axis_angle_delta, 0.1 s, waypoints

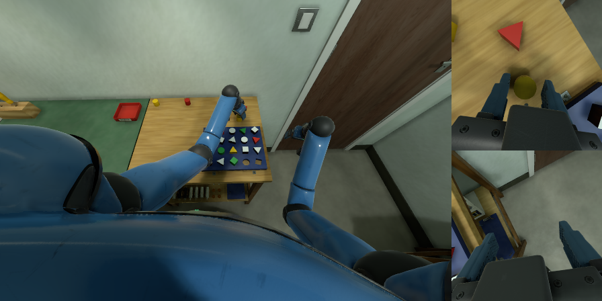R 586 -215 880, 43 0 -90, 0 -100 0, 94. L 716 94 824, 35 -19 -92, -48 -88 0, 49. Base. Camera 95 17 1486, 48 13 -87, 25 -97 0

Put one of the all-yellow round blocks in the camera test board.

right position: 0.0 0.0 0.0
left position: 0.0 0.0 -0.8; rotation: 0.65 -0.76 -0.04 0.2; gripper: 0.9
base: 0.0 0.0 0.0
